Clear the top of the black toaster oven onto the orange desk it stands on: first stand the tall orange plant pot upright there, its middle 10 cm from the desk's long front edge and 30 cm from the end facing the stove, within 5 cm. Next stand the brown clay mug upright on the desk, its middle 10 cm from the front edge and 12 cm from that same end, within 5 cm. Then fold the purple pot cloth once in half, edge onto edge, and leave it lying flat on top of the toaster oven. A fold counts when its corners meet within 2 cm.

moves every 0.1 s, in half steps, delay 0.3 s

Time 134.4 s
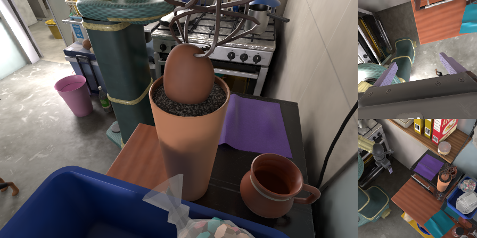C544 R477529408500600499469499405110e464434477

hold
R501502498498502499500
R503504491497504497500
R509508481493508496500
R516512468488514493500
R521518458483518491500
R524522447478522488500
R527524442477524486500
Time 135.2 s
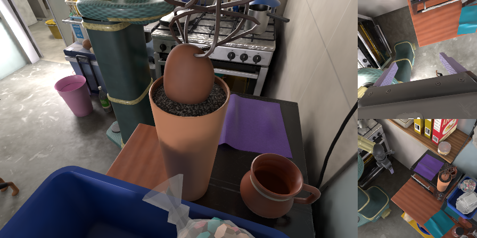C544 R479531405502600495465496407110e464434476

R528524441477524486500
R528522441475524487500
R526522440475524487500
R524522441475522485500
R522522441474520483500
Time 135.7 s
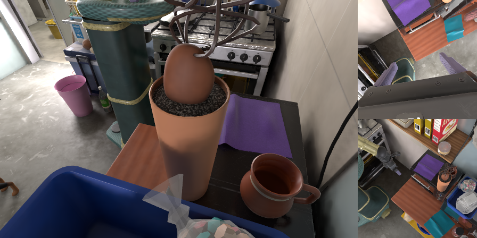C544 R486537390511596473444484419110e465436470

R520520440474520483500
R520520440474520483500
R520520440473518481500
R516518441471516479500
R511516440471514479500
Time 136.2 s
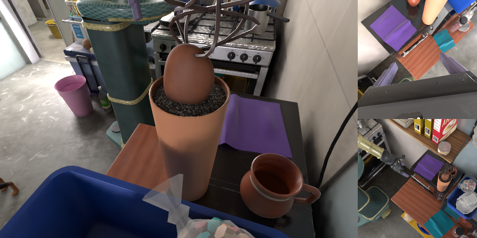C544 R492543373516584449426476437110e468439460

R509516441473512479500
R510516443472510477500
R508514443470510478500
R506514444470510478500
R507512446470508478500
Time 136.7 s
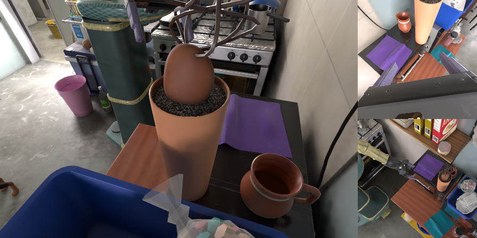C544 R496548357522565427414478455110e462447445

R507512446473508479500
R504512444473508479500
R503512447470510478500
R503512447470510478500
R503512453475508480500
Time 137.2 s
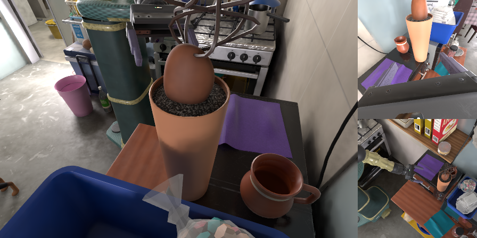C544 R497552341526538411406487467110e456461427

R501510462478506483500
R500506473484506488500
R501504481489504493500
R501502489494502495500
hold
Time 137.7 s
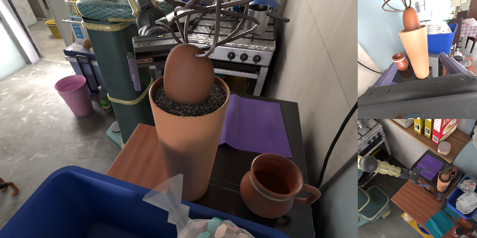C544 R498555329523511403403498477110e455479413

hold
hold
R504502493
R507506483
R513512467
R517514453
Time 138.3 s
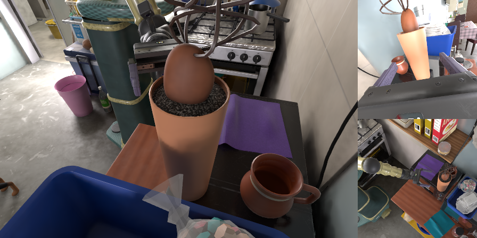C544 R498556327522507403402500478110e455483410

R519514444
R517512439
R517508432e511542482
R515506431
R513504438
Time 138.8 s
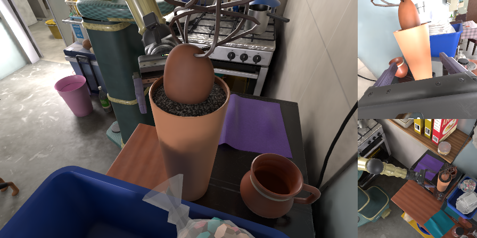C544 R501558318522507403402500478110e458490407

R512502448
R508500464
R504500478
R502500491
hold
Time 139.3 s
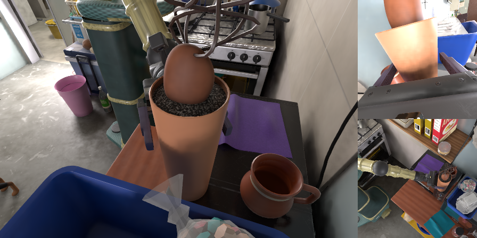C544 R506561299522507403402500478110e462500403

R500498500
R500500500500500500460
R500500500500500500460
R500500500500500500460
R500500500500500500490
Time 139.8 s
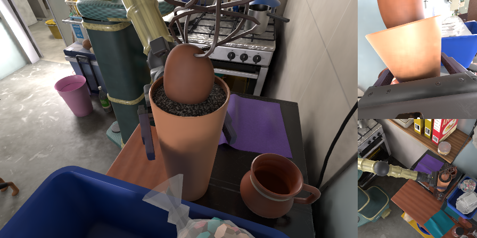C544 R506561296522507403402500478110e463502402

R500498500500500500490
R500494500500500500490
R500490500
R500486500
hold
hold
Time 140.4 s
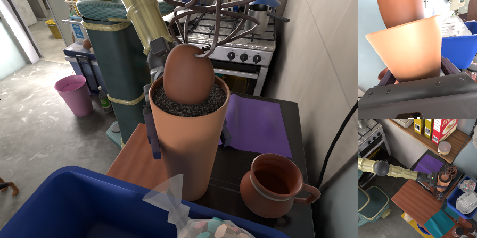C544 R507561296522508403402500478093e463502402

R501494502
hold
hold
R498498501
hold
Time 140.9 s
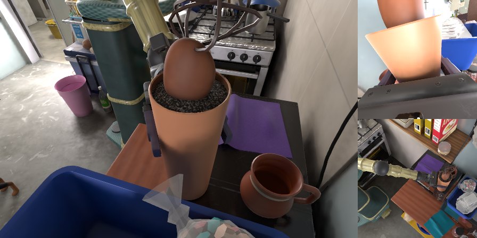C544 R507559296522507403402500478093e463501402

hold
R498496501
hold
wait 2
R489498505
R478498511
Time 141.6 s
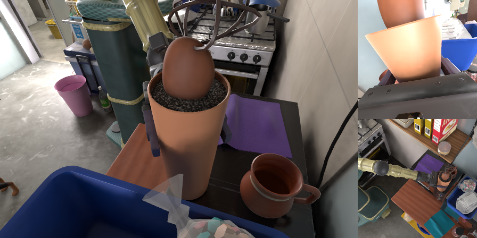C544 R506559296522507403402500478093e463501402

R459496516
R442494522
R429494529
R423496536e439476514
R419496543e434474518
R415496550e435472521
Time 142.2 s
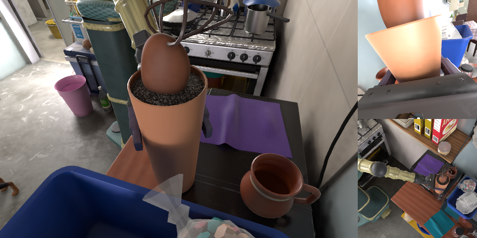C544 R498559299522507403402500478093e457497404

R414496555
R413500557
R414510555
R419524551
R432550543
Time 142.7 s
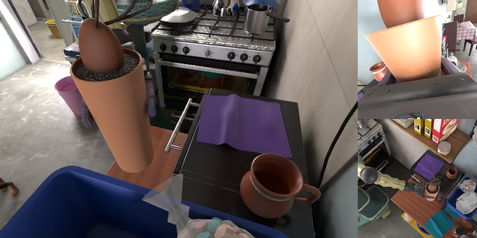C544 R475558312522507403402500478093e440490409

R446574535e452556492
R466590520e465576481
R484598509e482588476
R495602506
R499600502
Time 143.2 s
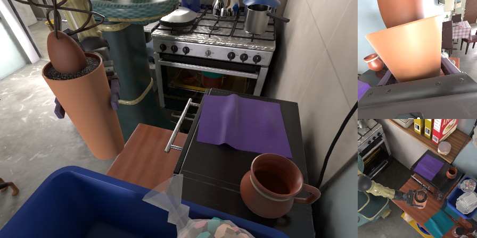C544 R457567324522507403402500478093e426494412

R500600500
R500600500
R501600502
R501596502e504596499
R501580502
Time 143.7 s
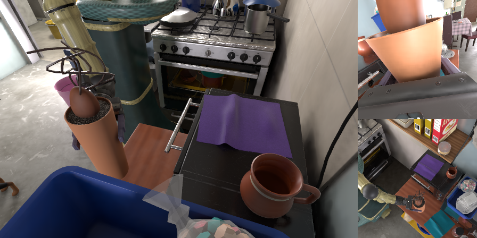C544 R453597326522507403402500478092e424519406

R498562501
R500544500
R501534502
R499524502
R499518502
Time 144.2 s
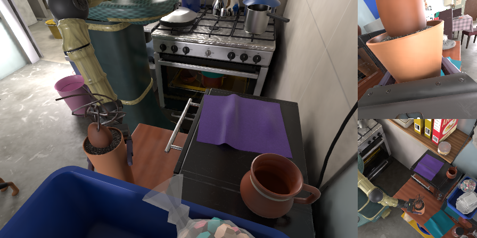C544 R453622326522507403402500478093e426543405

R499514502
hold
hold
hold
R500500500500500500500
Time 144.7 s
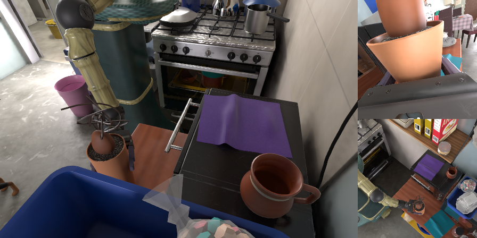C544 R454626326522507403402500478093e428548405

hold
hold
hold
R500498500500500500500
hold
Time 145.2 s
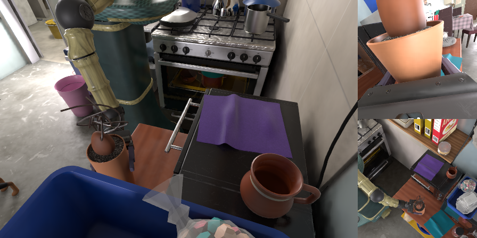C544 R454627325522507403402500478093e428548405

hold
hold
R500498500500500500517
hold
hold
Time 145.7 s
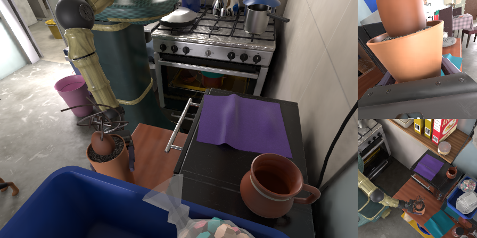C544 R454627325522507403402500478093e428548405

hold
hold
R497504509
R494510521
R491508538
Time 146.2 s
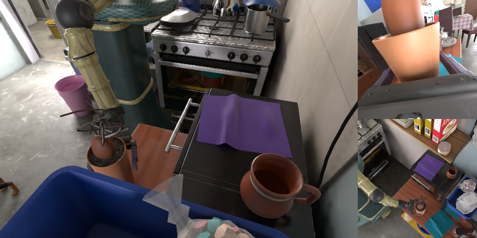C544 R454626325522507403402500478110e428548405

R487498556
R484488574
R480486587
R484480594e482472503
R493468596500500500500e495466497
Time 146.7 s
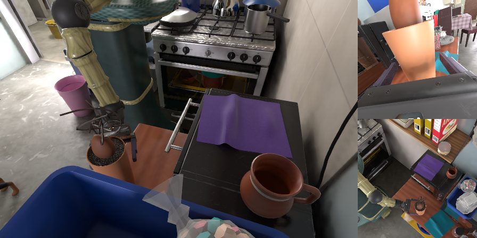C544 R451627336522507403402500478110e425547406

R516454581504500501500
R537438562507502502500
R553428545509502502500
R560426534509502502500
R564424527509502502500
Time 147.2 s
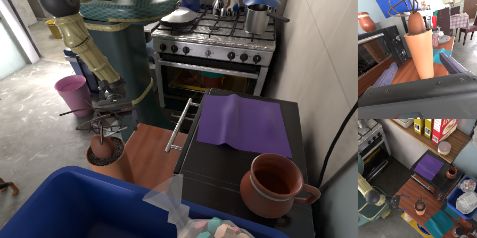C544 R451618360521510403402500479110e421538407

R568424524509502502500e532424495
R572426516509500503500
R572428504511498503500
R576434488511498501500
R578442475509498502500
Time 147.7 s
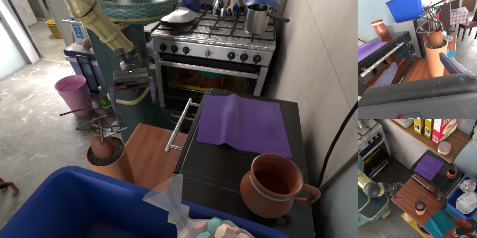C544 R468598368518520404402500481110e428517404

R577450458509496502500e550432514
R575458444507494502500e540442515
R570466435507492502500e539454513
R569474429507492502500e538466509
R568478426507494502500e537478506
